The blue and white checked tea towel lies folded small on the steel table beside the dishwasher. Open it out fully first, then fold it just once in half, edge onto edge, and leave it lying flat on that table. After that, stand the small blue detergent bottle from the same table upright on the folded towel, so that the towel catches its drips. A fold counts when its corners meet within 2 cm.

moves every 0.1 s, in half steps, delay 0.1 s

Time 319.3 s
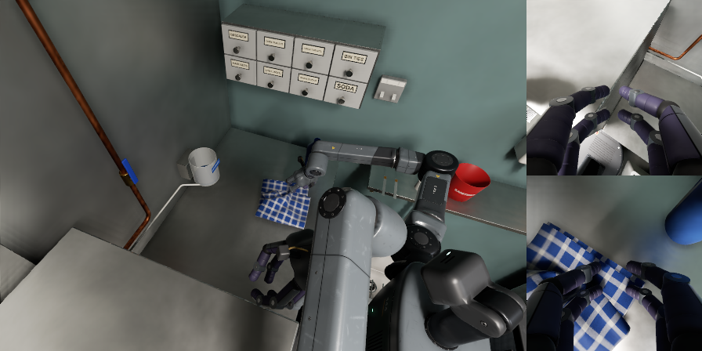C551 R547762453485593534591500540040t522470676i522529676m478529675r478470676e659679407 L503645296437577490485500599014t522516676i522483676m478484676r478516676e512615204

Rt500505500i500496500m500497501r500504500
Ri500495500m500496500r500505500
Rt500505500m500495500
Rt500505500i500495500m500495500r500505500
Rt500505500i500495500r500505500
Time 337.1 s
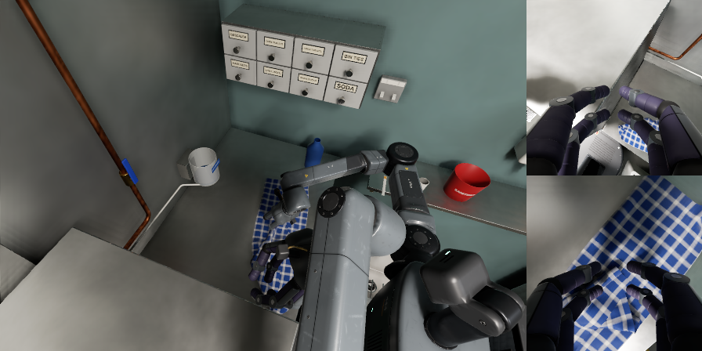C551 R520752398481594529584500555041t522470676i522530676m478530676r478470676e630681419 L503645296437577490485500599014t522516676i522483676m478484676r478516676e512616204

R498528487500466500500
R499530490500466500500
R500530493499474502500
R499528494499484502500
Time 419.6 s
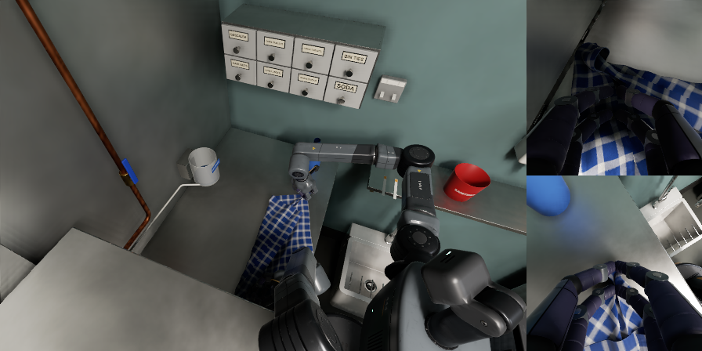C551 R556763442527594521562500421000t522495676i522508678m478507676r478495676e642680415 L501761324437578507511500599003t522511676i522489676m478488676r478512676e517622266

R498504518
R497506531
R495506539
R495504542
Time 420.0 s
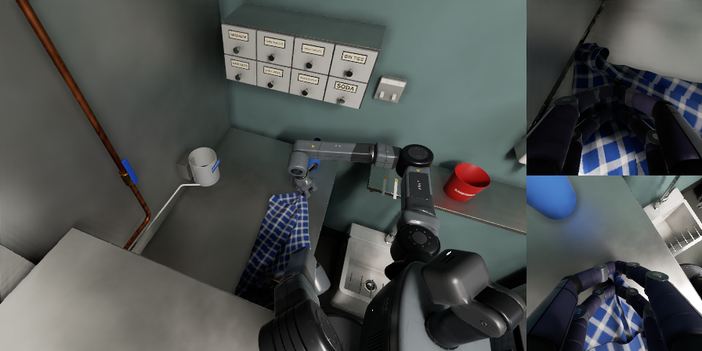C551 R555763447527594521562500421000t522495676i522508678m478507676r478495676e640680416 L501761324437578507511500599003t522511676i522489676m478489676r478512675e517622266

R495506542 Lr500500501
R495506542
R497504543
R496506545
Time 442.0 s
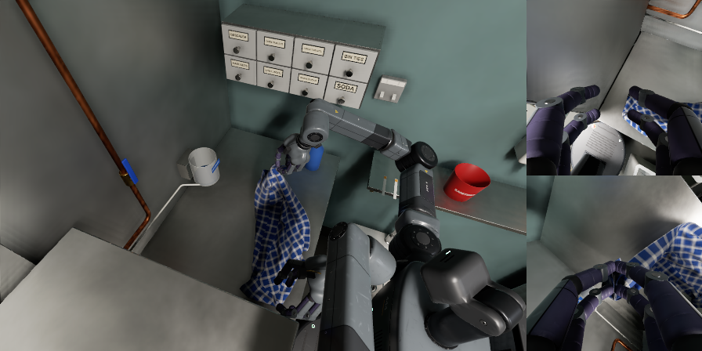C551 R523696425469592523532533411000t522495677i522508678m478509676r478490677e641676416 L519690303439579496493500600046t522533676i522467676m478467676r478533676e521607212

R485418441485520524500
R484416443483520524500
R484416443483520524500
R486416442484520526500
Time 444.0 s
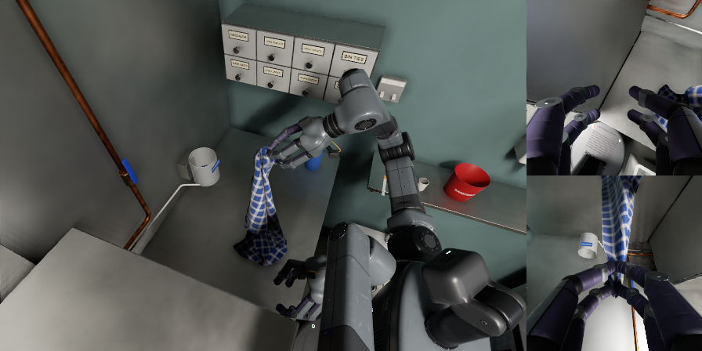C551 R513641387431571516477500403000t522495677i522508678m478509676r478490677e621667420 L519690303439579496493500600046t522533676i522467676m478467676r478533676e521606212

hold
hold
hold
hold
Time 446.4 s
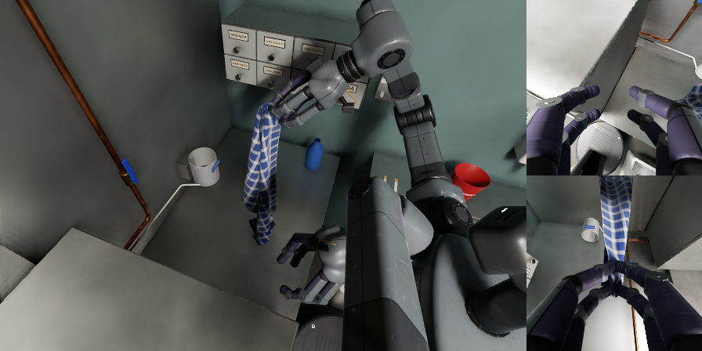C551 R513601387431571516478500403000t522495677i522508678m478509676r478490677e621628419 L519649303439579496493500600046t522533676i522467676m478467676r478533676e521569211

R500460500e500462500 L500462500e500460500
R501462498e502462501 L500464500e500460500
R501462498e503462499 L500462500e500460500
R500460500e500462500 L501460498e500460500
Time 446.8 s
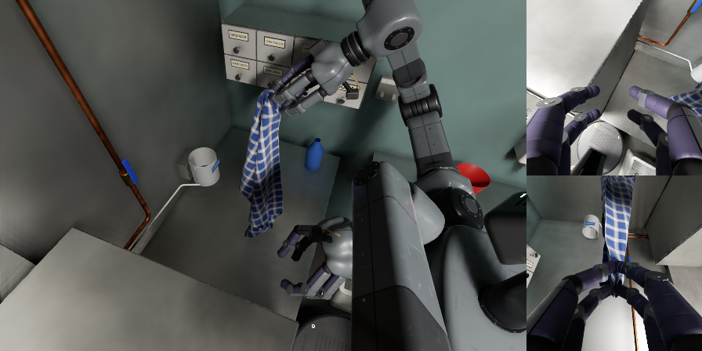C551 R513592387431571516478500403000t522495677i522508678m478509676r478490677e621619419 L518641303439579496494500600046t522533676i522467676m478467676r478533676e521560211

R500460500e500460500 L501460498e500460500
R501462498e503460499 L498462499e500460500
R501466498e506464499 L498466499e499460502
R500476500e507470500 L501476498e498464503
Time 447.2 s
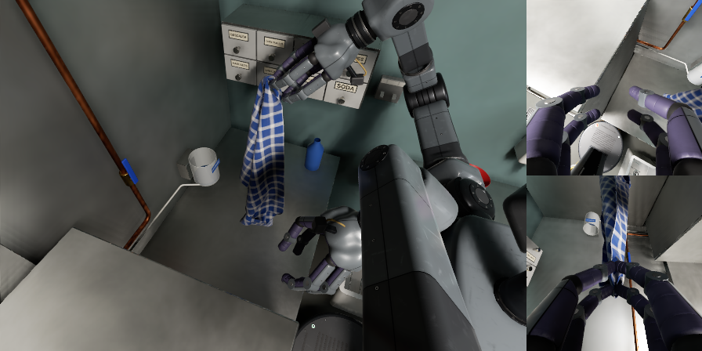C551 R513584387431571516478500403000t522495677i522508678m478509676r478490677e621612419 L518633303439579496493500600046t522533676i522467676m478467676r478533676e521553211

R500486500e507482500 L501486498e498478503
L500494500e500494500
hold
hold
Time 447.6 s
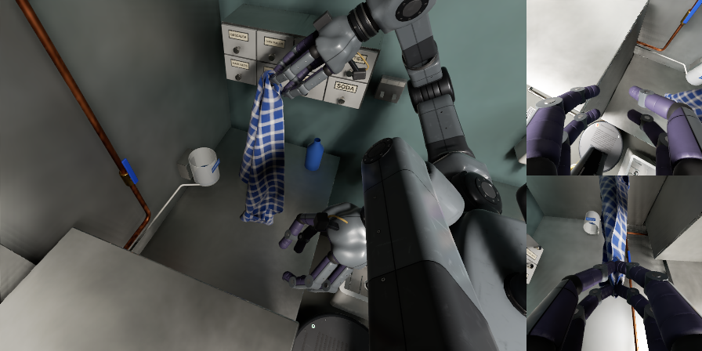C551 R513582387431571516477500403000t522495677i522508678m478509676r478490677e622608419 L519631303439579496493500600046t522533676i522467676m478467676r478533676e521548212

hold
hold
hold
hold
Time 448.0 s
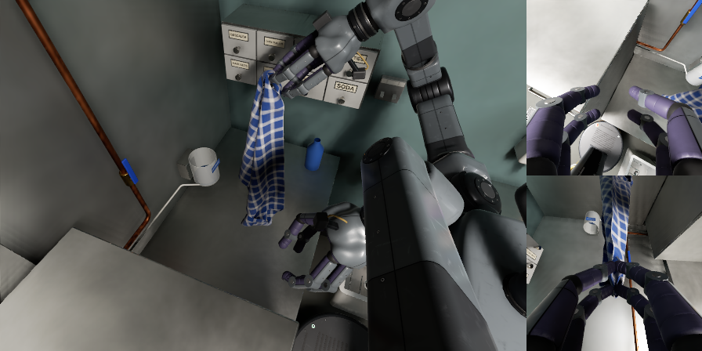C551 R513582387431571516478500403000t522495677i522508678m478509676r478490677e622608419 L518631303439579496493500600046t522533676i522467676m478467676r478533676e521548212

hold
hold
hold
hold
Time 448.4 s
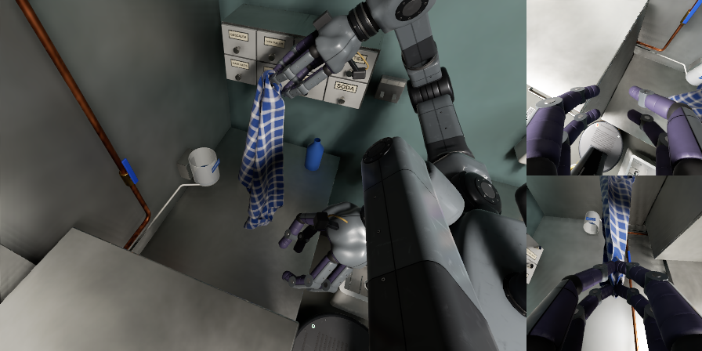C551 R513582387431571516477500403000t522495677i522508678m478509676r478490677e622608419 L518631303439579496493500600046t522533676i522467676m478467676r478533676e521548212

hold
hold
hold
hold
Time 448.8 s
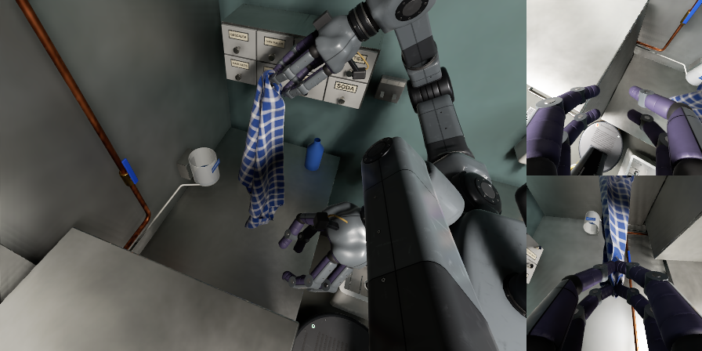C551 R513582387431571516478500403000t522495677i522508678m478509676r478490677e622608419 L519631303439579496493500600046t522533676i522467676m478467676r478533676e521548212

hold
hold
hold
hold
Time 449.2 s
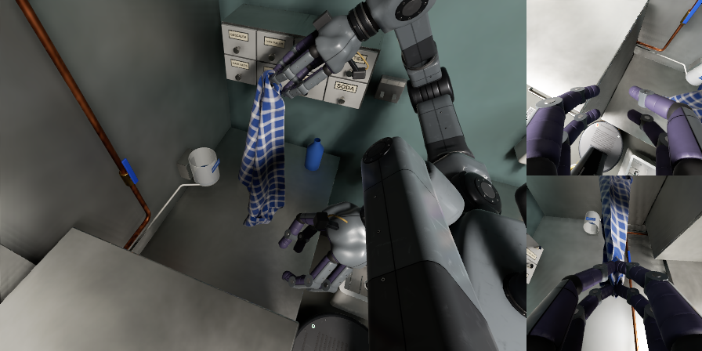C551 R513582387431571516478500403000t522495677i522508678m478509676r478490677e622608419 L518631303439579496493500600046t522533676i522467676m478467676r478533676e521548212

hold
hold
hold
hold
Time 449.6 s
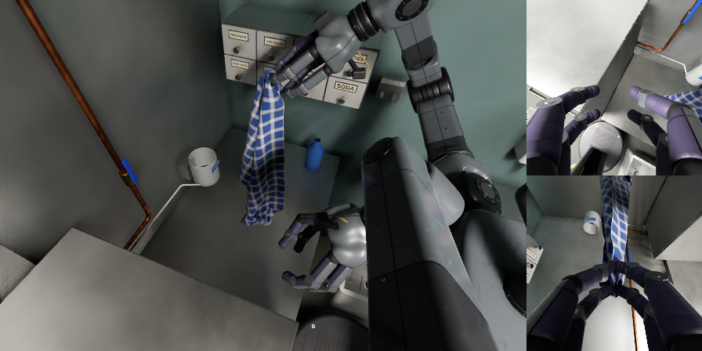C551 R513582387431571516478500403000t522495677i522508678m478509676r478490677e622608419 L518631303439579496493500600046t522533676i522467676m478467676r478533676e521548212

hold
hold
hold
hold
L501514510500504500500t500503500i500497500m500497501r500503500
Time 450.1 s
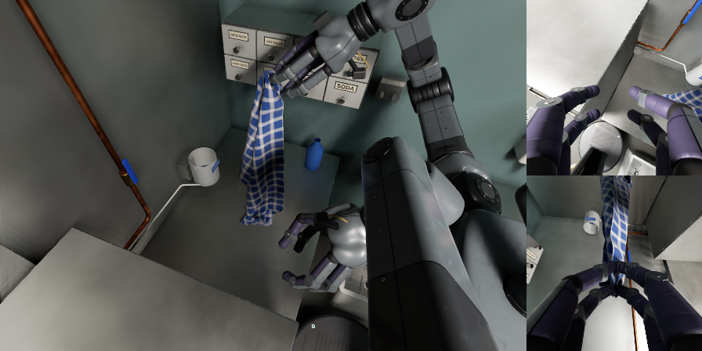C551 R513582387431571516478500403000t522495677i522508678m478509676r478490677e622608419 L518631303439579496493500600046t522533676i522467676m478467676r478533676e521548212

L501530522500508500500t500507500i500493500m500493501r500507500
L500550535499512502500m500494500r500506500
L499568547501518503500
L500578554502522501500e490506562
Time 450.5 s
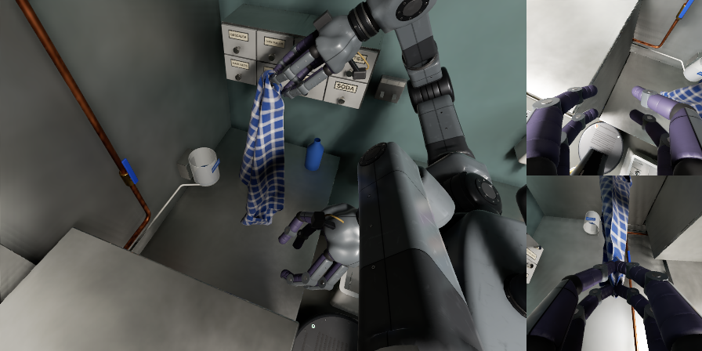C551 R513582387431571516477500403000t522495677i522508678m478509676r478490677e622608419 L518639309438578500501501600058t522539676i522461676m478461676r478539676e519549221

L500580554502522501500
L502578553502522501500
L501580552502522501500
L501580548502522504500
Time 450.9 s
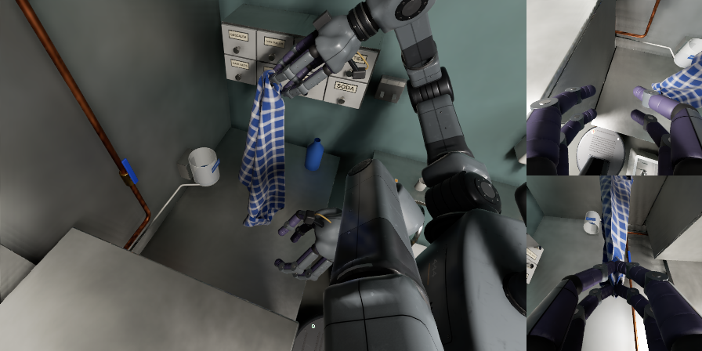C551 R513582387431571516477500403000t522495677i522508678m478509676r478490677e622608419 L518655320437578509515501599060t522539676i522460676m478461676r478539676e517550233

L504580543504524505500
L509578531506528506500e506514555
L512576519506530509500e512510550
L515574509506532509500e513512551
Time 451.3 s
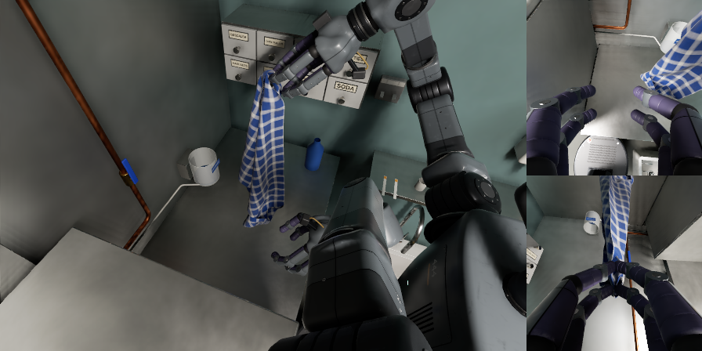C551 R512582387431571516477500403000t522495677i522508678m478509676r478490677e622608419 L519675331437574524535500594060t522539676i522460676m478461676r478539676e517555251

L516576505508532510500
L516576505508532510500
L515576507508530510500
L513574506506530509500e507542565
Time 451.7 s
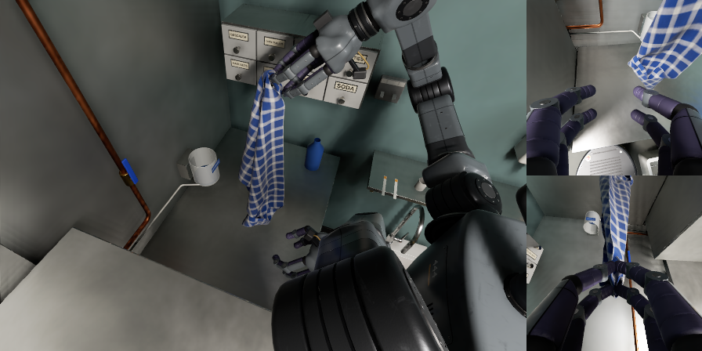C551 R513582387431571516477500403000t522495677i522508678m478509676r478490677e622608419 L522692333440568542556499583060t522539676i522460676m478461676r478539676e520560265

L513570506505528510500e478562555
L511552505505522508500e459564531
L507534500504516505500e462552512
L502516497e477528502
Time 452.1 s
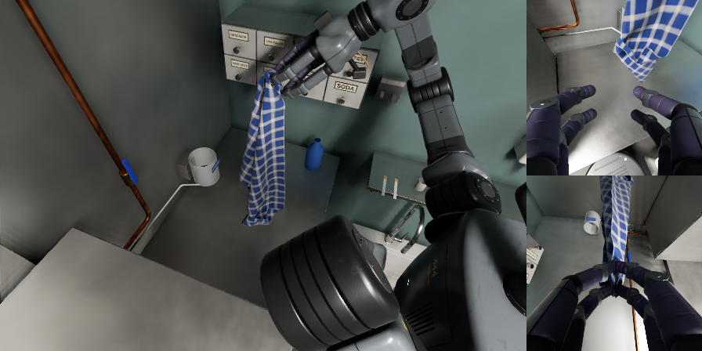C551 R513582387431571516477500403000t522495677i522508678m478509676r478490677e622608419 L525705336445563555571500571060t522539676i522460676m478461676r478539676e514573273

hold
hold
hold
hold
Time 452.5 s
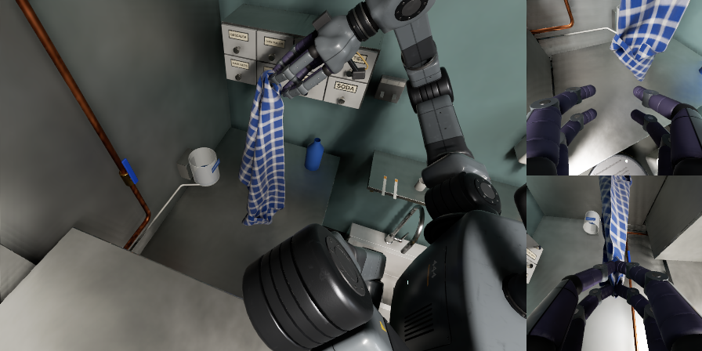C551 R512582387431571516478500403000t522495677i522508678m478509676r478490677e622608419 L525706335445562557572500569060t522539676i522460676m478461676r478539676e513574273

hold
L497500498
hold
hold
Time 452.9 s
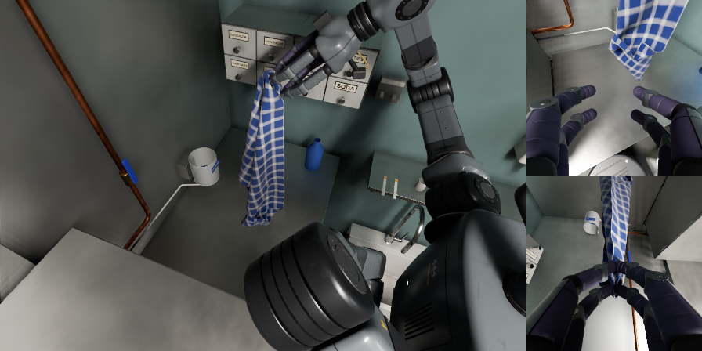C551 R513582387431571516478500403000t522495677i522508678m478509676r478490677e622608419 L525706335445562556572500569060t522539676i522460676m478461676r478539676e513574273

hold
hold
hold
hold
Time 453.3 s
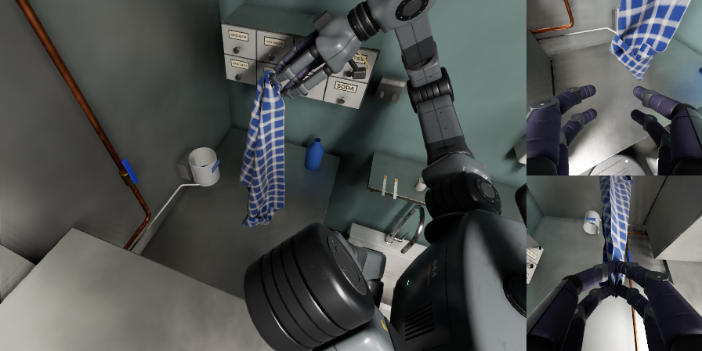C551 R513582387431571516477500403000t522495677i522508678m478509676r478490677e622608419 L525706335445562557572500569060t522539676i522460676m478461676r478539676e513574273

hold
hold
hold
hold
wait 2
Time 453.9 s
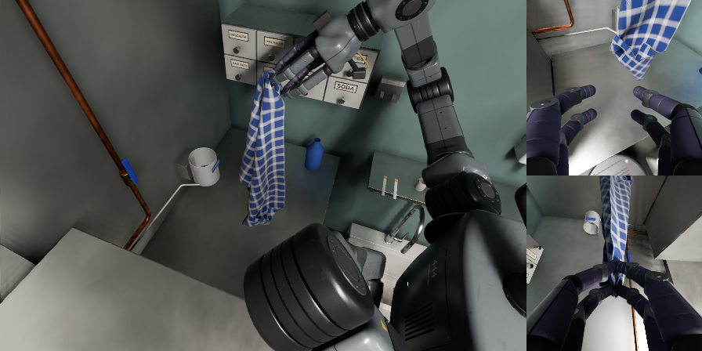C551 R513582387431571516478500403000t522495677i522508678m478509676r478490677e622608419 L525706335445562556572500569060t522539676i522460676m478461676r478539676e513574273

hold
L498504511500502500500t500499500i500501500r500499500
L496510526500504500500t500493498i500510498m500509498r500490498e481522500
L493518545500506500500t500496500i500504500m500503500r500496500e469538500
L490526562500506500500t500493499i500510498m500510499r500490498e478542510
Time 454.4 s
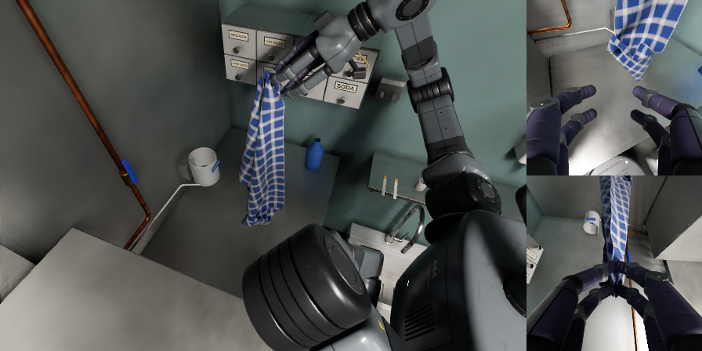C551 R513582387431571516478500403000t522495677i522508678m478509676r478490677e622608419 L525707338446562557573500568055t522537676i522463676m478462675r478537676e511576273

L490528569501508498500t500501501i500498501m500499501r500502501e472552507
L492526566501508498500e474550505
L493520550502506501500e486534508
L497512531502506501500r500502500e487526502
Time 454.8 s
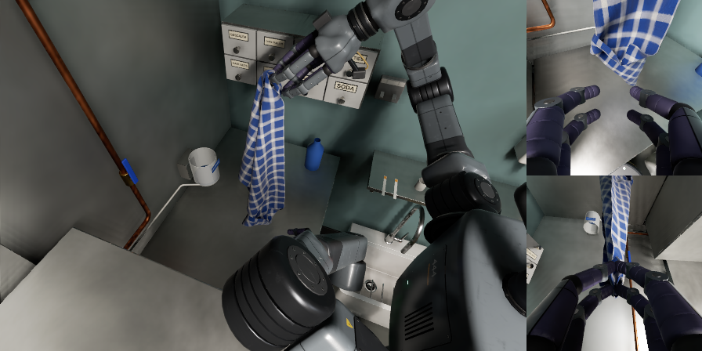C551 R512582387431571516477500403000t522495677i522508678m478509676r478490677e622608419 L523713353449562560576500565049t522535676i522466676m478466676r478533676e506586275

L499504513e487516494
hold
hold
hold
